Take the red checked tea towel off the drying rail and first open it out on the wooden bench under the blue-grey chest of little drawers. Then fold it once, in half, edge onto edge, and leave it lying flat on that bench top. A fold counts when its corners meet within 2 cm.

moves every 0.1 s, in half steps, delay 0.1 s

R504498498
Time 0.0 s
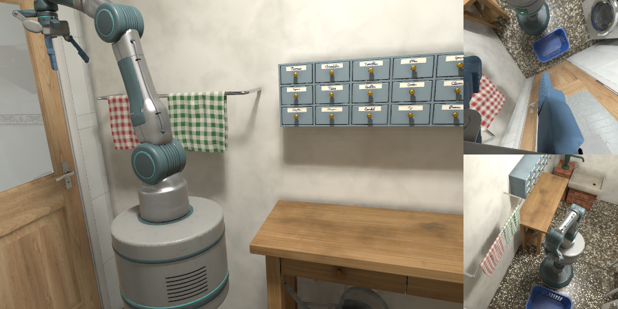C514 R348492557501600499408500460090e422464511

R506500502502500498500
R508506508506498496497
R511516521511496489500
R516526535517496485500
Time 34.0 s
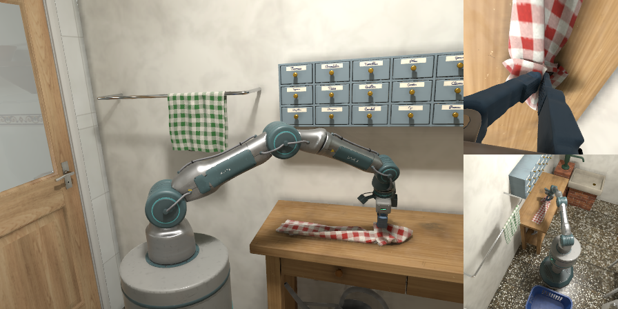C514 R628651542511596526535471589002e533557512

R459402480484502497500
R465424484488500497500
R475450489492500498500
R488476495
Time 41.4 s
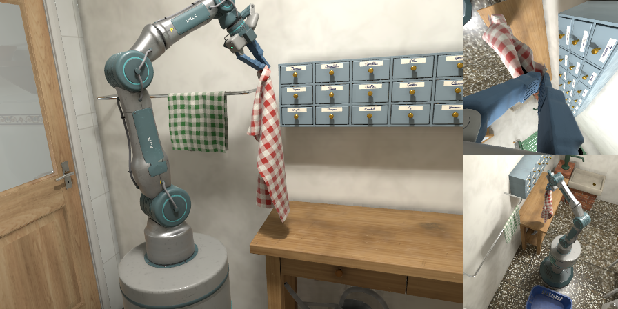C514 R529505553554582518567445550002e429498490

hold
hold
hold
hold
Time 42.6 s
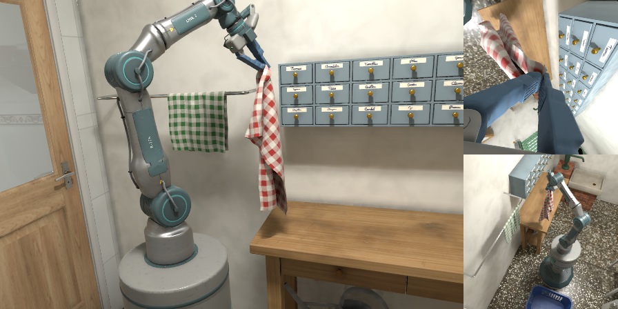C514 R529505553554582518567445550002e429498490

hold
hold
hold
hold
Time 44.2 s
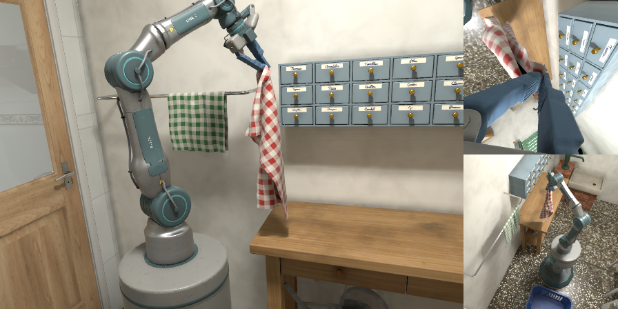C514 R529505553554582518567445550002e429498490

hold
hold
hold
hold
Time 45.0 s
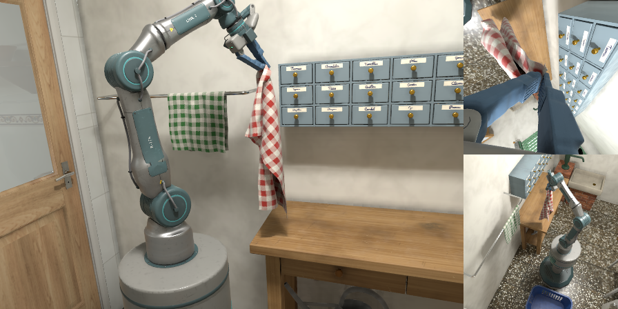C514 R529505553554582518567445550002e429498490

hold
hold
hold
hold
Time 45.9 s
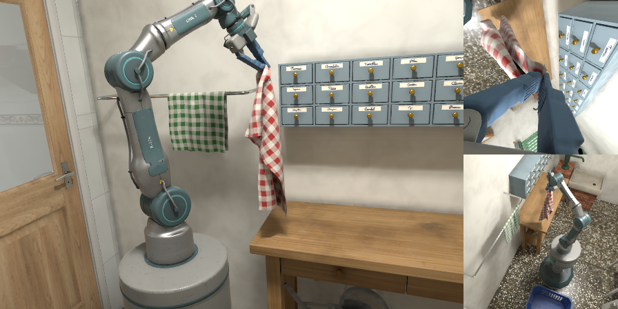C514 R529505553554582518567445550002e429498490

hold
hold
hold
hold
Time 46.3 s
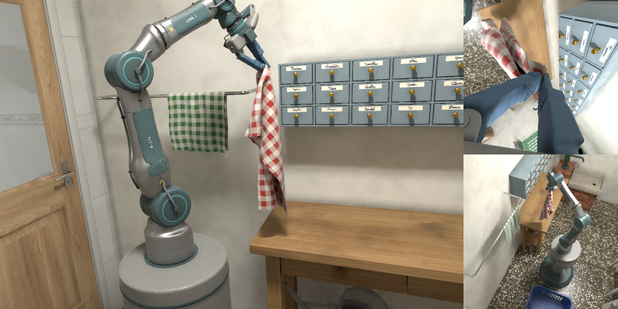C514 R529505553554582518567445550002e429498490

hold
hold
hold
hold
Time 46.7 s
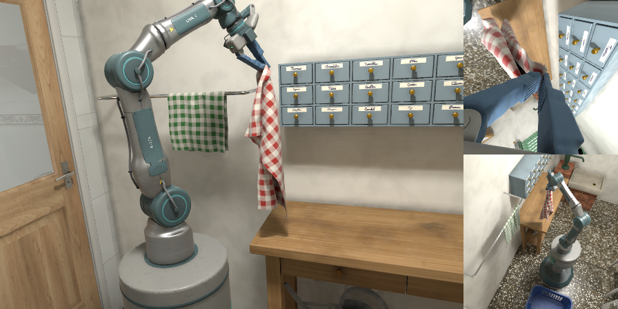C514 R529505553554582518567445550002e429498490

R492500498
R482504499
R466508500502500500500
R452512500
R442516501502500502500
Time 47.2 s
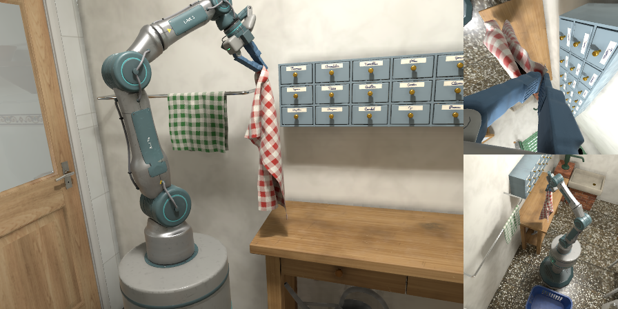C514 R526506554555582519567444549002e427498487

R436518501502500502500
R436520501504498502500
R436520501
R438518503502498504500
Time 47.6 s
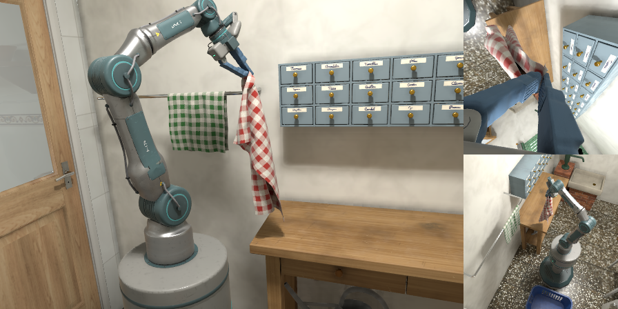C514 R513510554555581520566443549002e422501478

R440518503502498504500
R448522503502498504500
R460526502
R496534502502500502500
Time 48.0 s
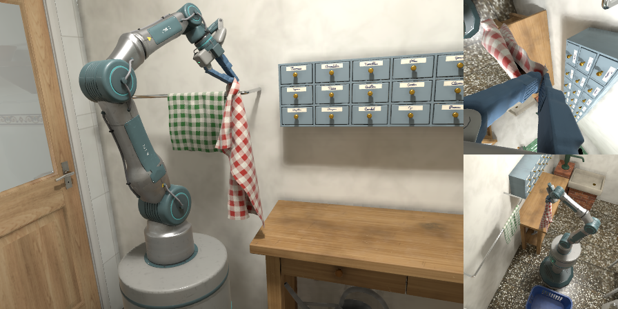C514 R500515555554581522566443549002e422503468

R534542500
R568550501
R590554500
R600558499
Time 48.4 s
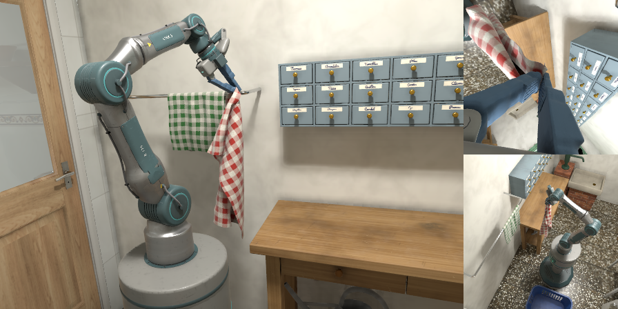C514 R505523555553582523567444548002e419504470

R602558497
R600558497
R598560497500502496500
R598562497
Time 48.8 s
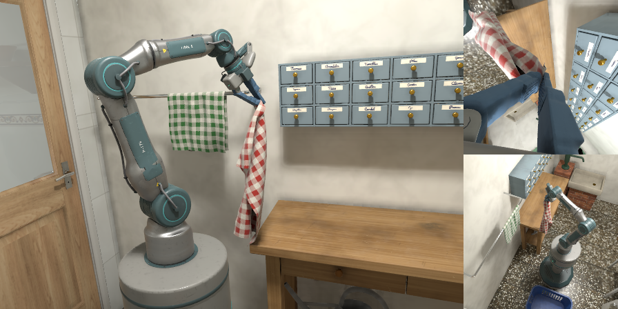C514 R526536555552582523568444548002e420500482

R596564497500502494500
R594566497500504494500
R592566499500506492500
R592568499500506492500
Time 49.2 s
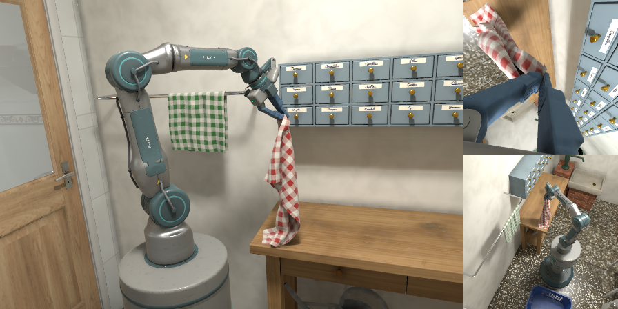C514 R546550555554581522567442547002e430498492

R590570500500506490500
R590570498500506490500
R588570498500506492500
R588572500500506492500
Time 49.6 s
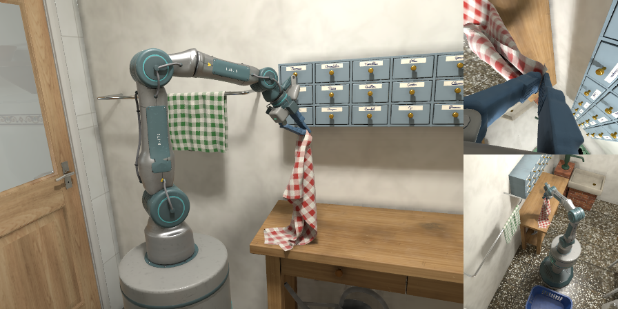C514 R566565555559578519566439544002e444497501

R588572502502506492500
R588572502504508494500
R586572500504508496500
R586574502506508498500
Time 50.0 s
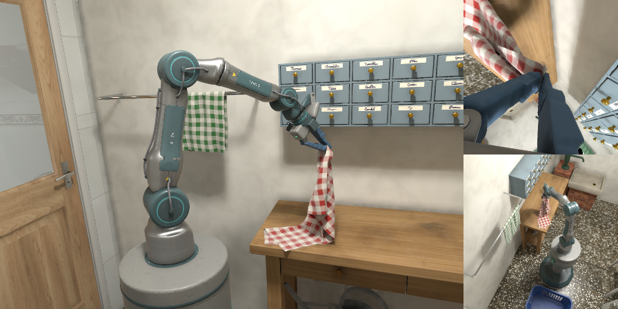C514 R585581556563576517566436541002e462499508

R586574504508508498500
R584576504510510498500
R584576502512510499500
R584576504512510501500
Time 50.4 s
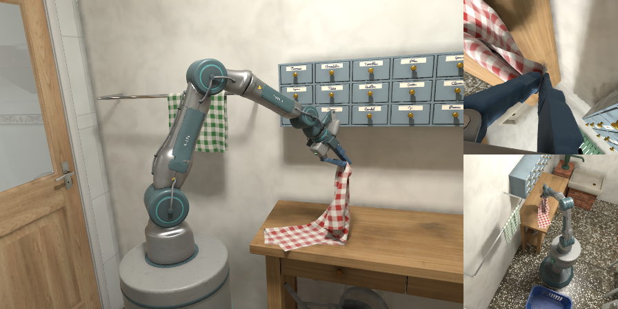C514 R603598557564575516568435533002e482507515

R584576504510510502500
R584576504510512502500
R582574504512512501500
R584574504514512501500
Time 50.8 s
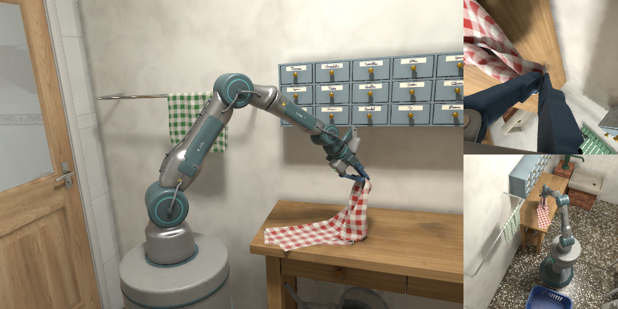C514 R621615558564575517572434523002e501519520

R584576504514514501500
R584576504516514501500
R584576504516514501500
R584574504518516501500
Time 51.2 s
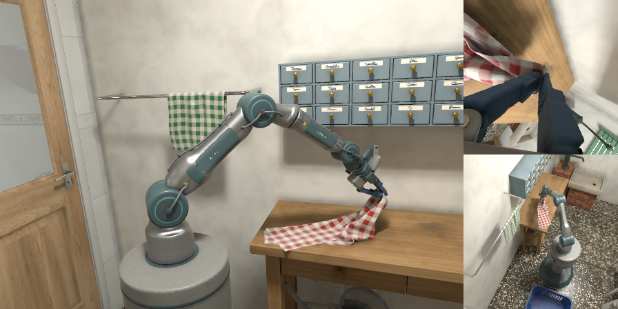C514 R639631559563575518575435509002e518536522

R582574506516516501500
R578568506514512501500
R572560504510510502500
R562548503506506500500
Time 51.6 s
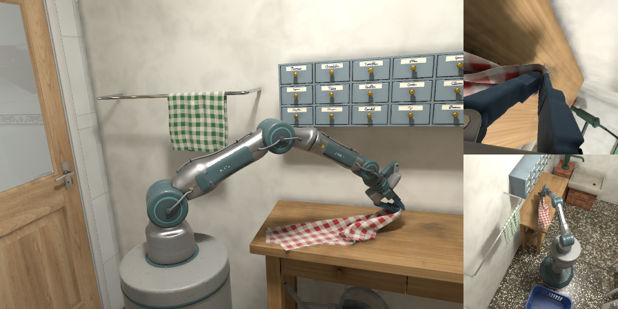C514 R656647560563575520577437494002e531559524

R552538503
R536524502
R520512501
R506502502
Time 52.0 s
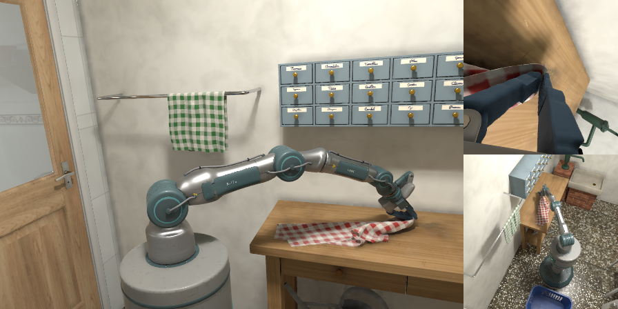C514 R668656560563575520577437490002e538581524

hold
hold
hold
hold
hold
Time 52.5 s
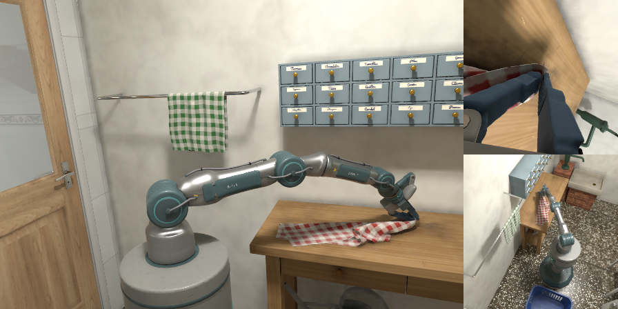C514 R669657561564575520577437490002e538584524

R494496500
hold
hold
R494496498
hold
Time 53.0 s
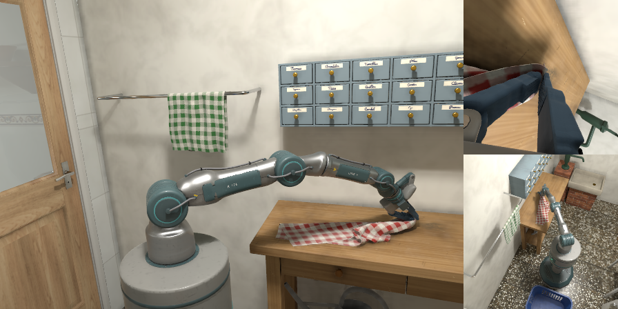C514 R669657561564574520577437490002e538584524

hold
hold
R496498500502500500510
R496498500502500500506
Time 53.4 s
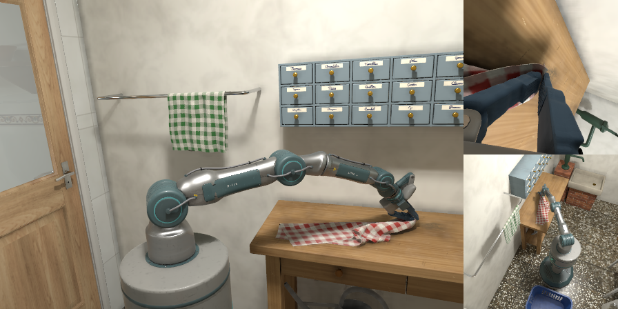C514 R669657561564574520577437490002e538583524

R496496498500500500515
hold
hold
hold
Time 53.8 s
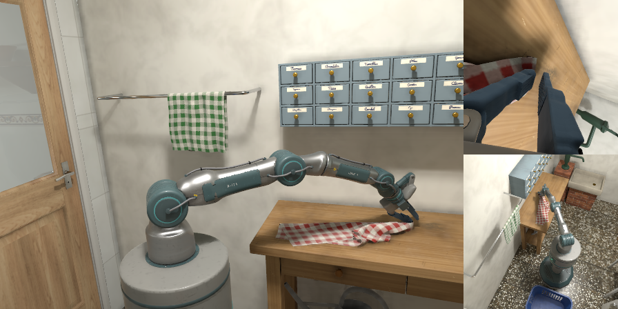C514 R669657561564574520577437490016e538583524

R496498500500500500505
hold
R496496498
R488482497
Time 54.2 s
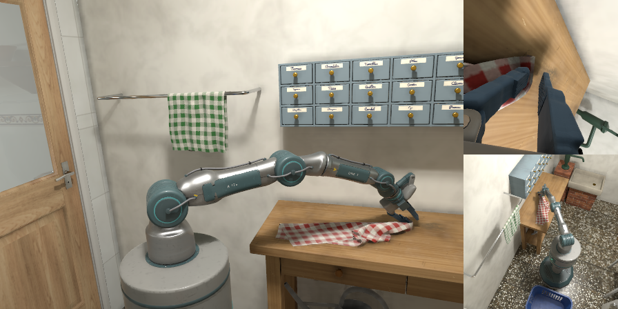C514 R669657561563575520577437490022e538584524

R476464491
R457442488494492500500
R443434483488482503500
R439438479476466503500
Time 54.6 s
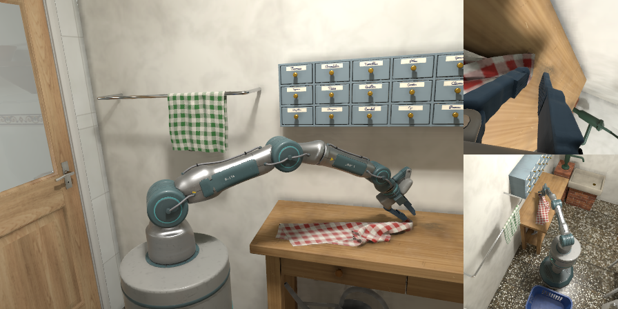C514 R663649559563575521577437495022e536571523

R441452477466448506500
R443462479458438510500
R443464479456436510500
R441462479456436508500
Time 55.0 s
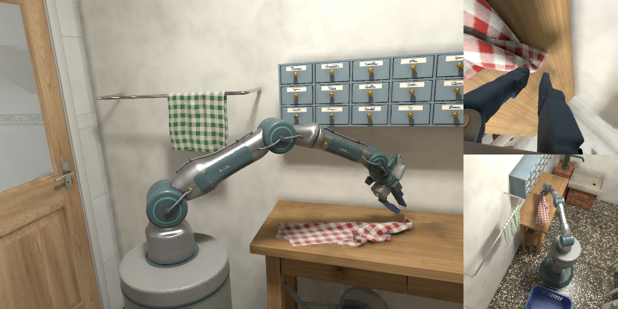C514 R651639555552583523573444538022e530554520

R441462477458438508500
R443464475458438510500
R443464477458436510500
R445464479460434508500
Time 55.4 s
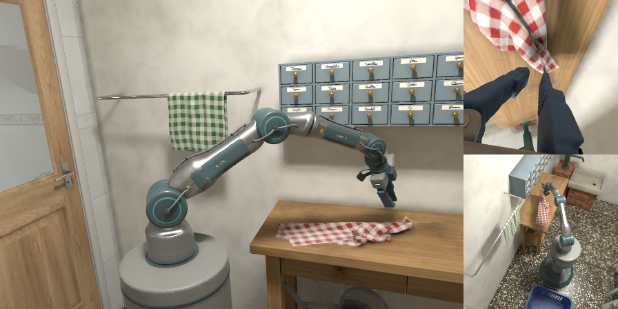C514 R639632550538591517547465581022e526546518

R447468479464432506505
R449472480468430506500
R451474482472430507509
R453478484476428507500
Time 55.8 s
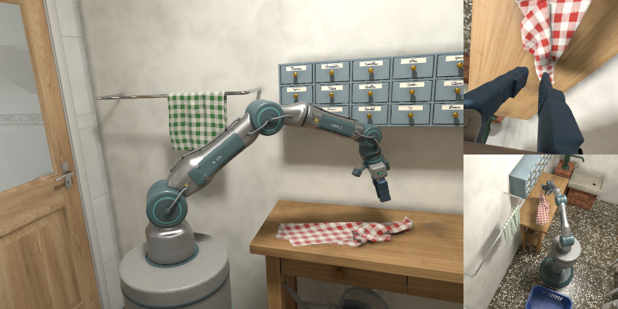C514 R629626546528595511502488599030e521539518

R455480486480428509504
R457482486482428509500
R457482488482426509504
R455482488482426507500
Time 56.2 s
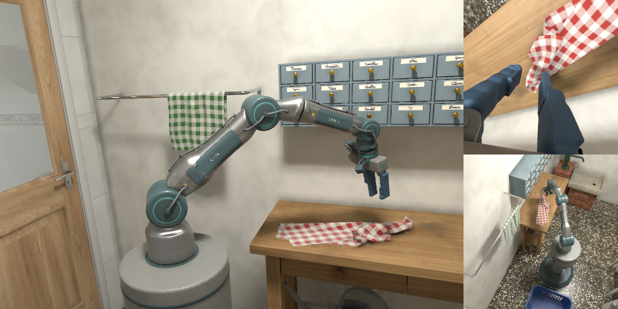C514 R620622543518598509451501587038e518535516

R455480488482426507504
R457480486482426509500
R459482486482428509500
R465484488486438507500
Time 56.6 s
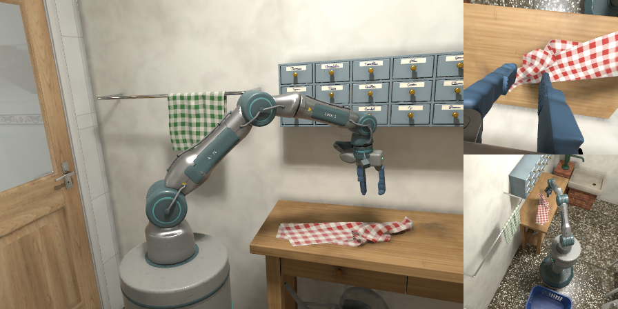C514 R611618540509599505413506548043e515531516

R471486489488452505500
R482492493492472504500
R492496498496490502503
R498498498500498500500
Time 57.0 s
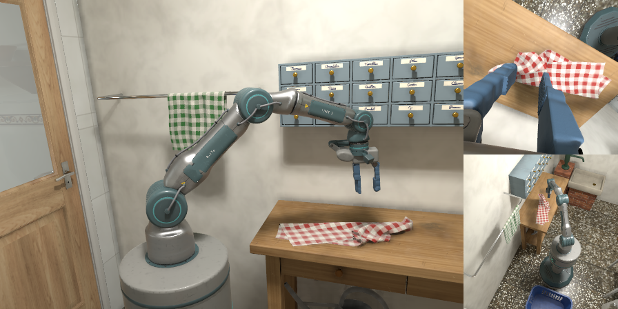C514 R607616538505600500402505520043e513529516

hold
hold
hold
hold
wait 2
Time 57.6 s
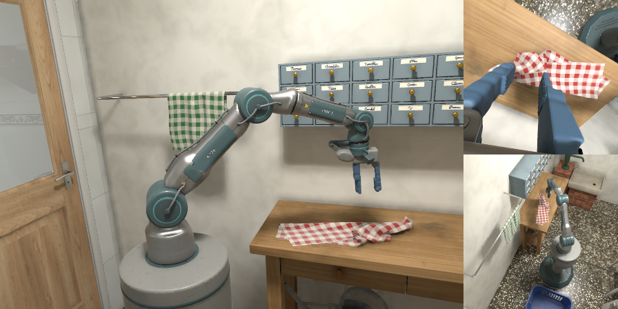C514 R607616538505600500402505520046e513529516

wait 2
R486506499498490500500
R468516498498476502497
R446528497496456504500
R428540494496442506500
R420546494494436506500
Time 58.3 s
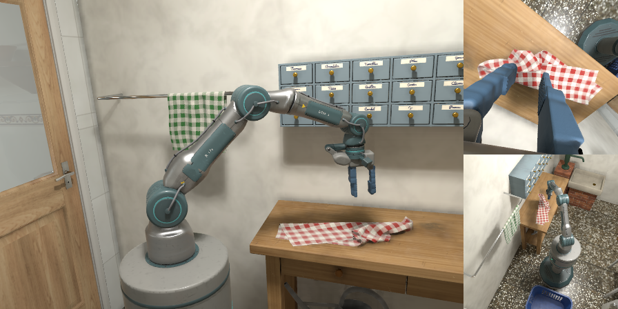C514 R601620538504600499400504503043e510526516

R420546494494434506500
R420544494494434506500
R420546492494436506500
R420546492494436506497
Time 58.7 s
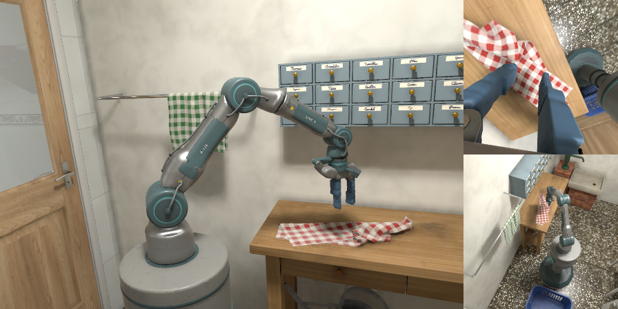C514 R584630536501600497410499456043e503520516

R420546492494434506500
R420544492494434506500
R420546492494434506500
R422546492494436508500
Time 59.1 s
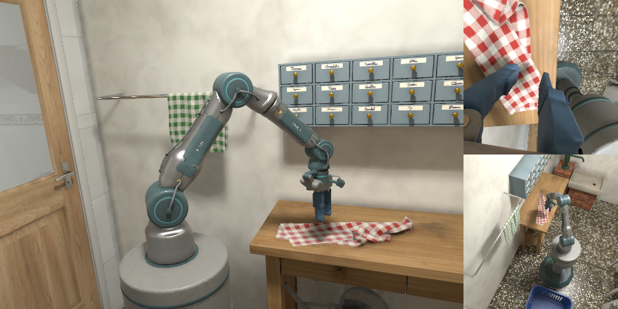C514 R567641534499600493441494419040e497516517

R426544494494438506500
R442534495496450504500
R458522496498466504497
R478510497500484502497
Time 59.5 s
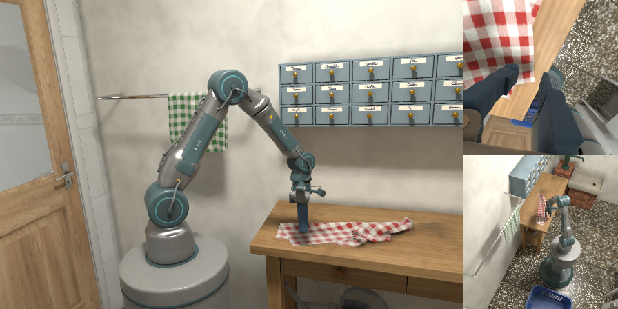C514 R553650533499599489481489402040e494514519

hold
R498496498500500500500
hold
R500498498
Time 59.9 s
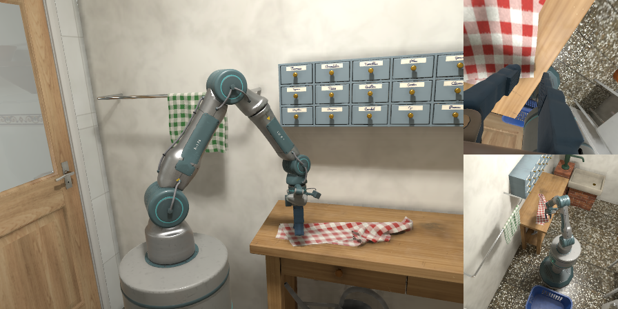C514 R550651533499599489489489401037e494514519

hold
hold
hold
R498504502500498500500
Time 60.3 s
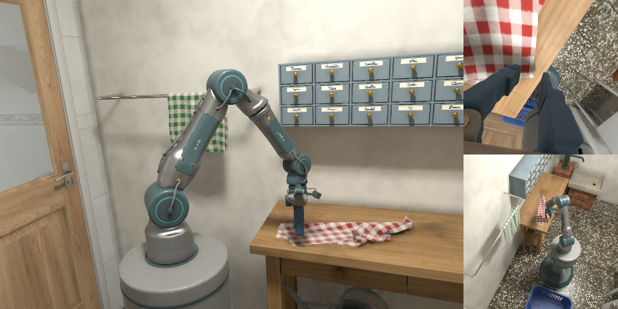C514 R550651533499599489489488401037e494514519

R496514504500494500500
R494530506500488500500
R494540508500486500500
R496542506
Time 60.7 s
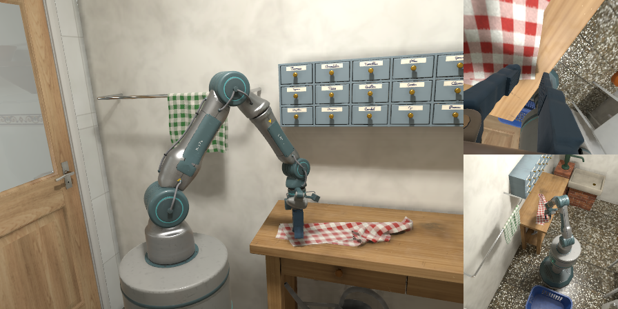C514 R549656534499599488495488401037e496515520

R498536502
R498526500
R498514500500498500494
R498504498498498500500
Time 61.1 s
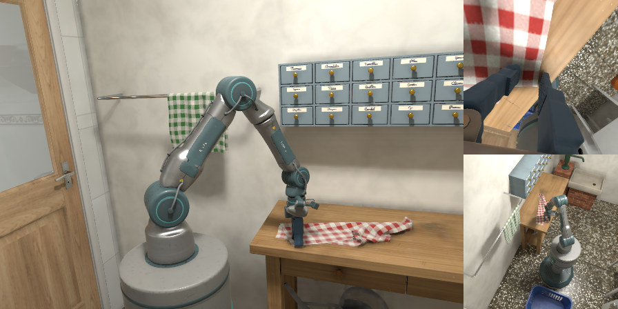C514 R549663535499599488497488401037e500519523

R498500498494500498488
R498498500490500498500
R498498500488500501492
R498498500486500501500
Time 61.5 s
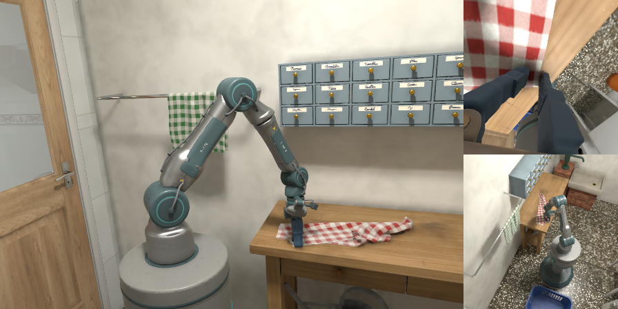C514 R549664535500599483498483401018e501520524

R498498498484500501494
R498498498484500501500
R500498500486500501492
R500498500486500499500
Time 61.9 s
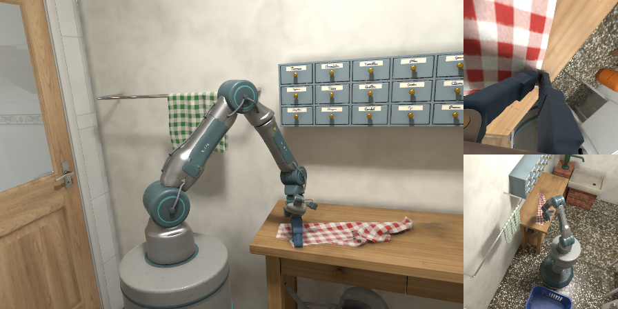C514 R549664535499596472498472404004e502523529

R500498498486500499500
hold
hold
hold
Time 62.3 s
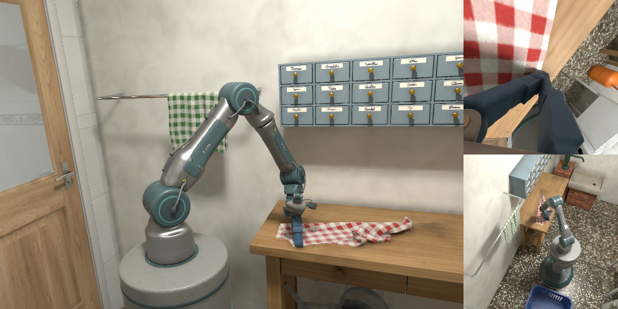C514 R549664535499594465498465406000e502525532

hold
hold
R496482506502502500500
R495462516506506500500
R493436530510510500500
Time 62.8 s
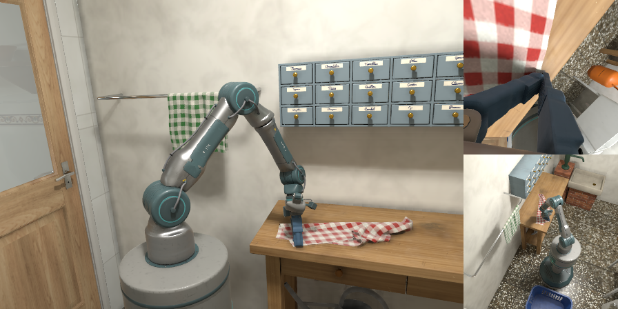C514 R549663535499594465497465406000e502524532

R492422540512512499500
R494430536510510500500
R495450524508506502500
R498476510
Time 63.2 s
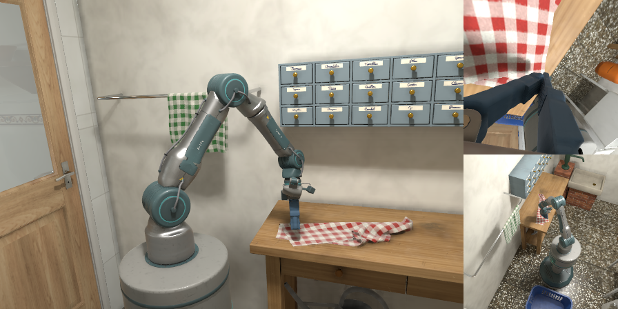C514 R548649543498596472490472404000e493517529

hold
hold
R498498498
R498500496502500500512
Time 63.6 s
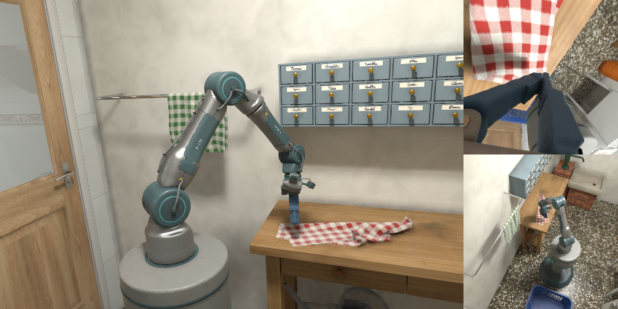C514 R548646544497597474489474404000e492516528

R499512486506498498500
R501530472510494498538
R502550458516490499500
R504566452520488499500
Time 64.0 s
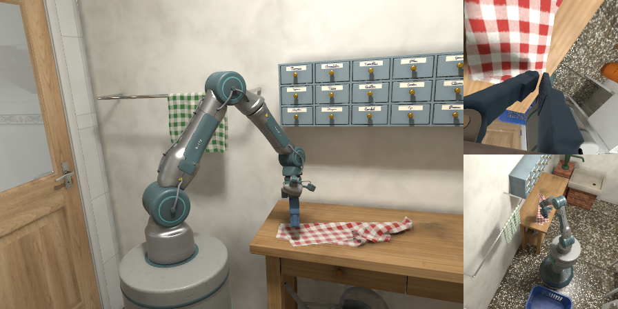C514 R548649542498597478491478403016e493515526

R504564462516490497500
R501552480
R498536494
R498522500502500500500
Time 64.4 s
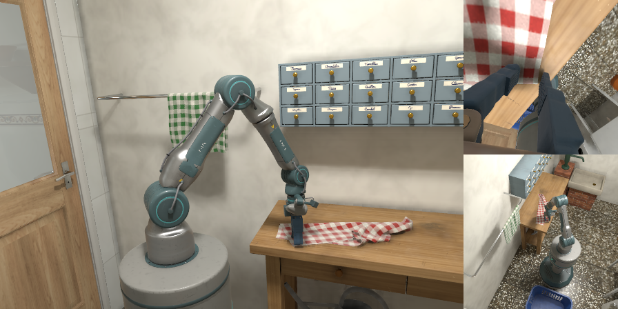C514 R549663534500599488497488401038e500519523

R498514498500500500500
hold
hold
hold
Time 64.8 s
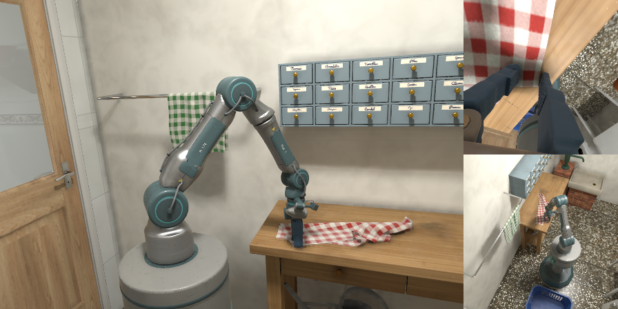C514 R549664535500600491497491400037e501520522

R498506496492500500494
R498502496488500501486
R496502498484502501500
R496502498482502501485
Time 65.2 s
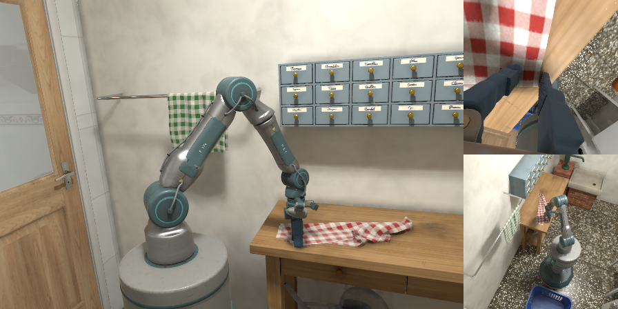C514 R549664535500599489498489401030e501520523

R496498496482500501500
R498498498482500501494
R498498498484500499500
R498498500484500499492
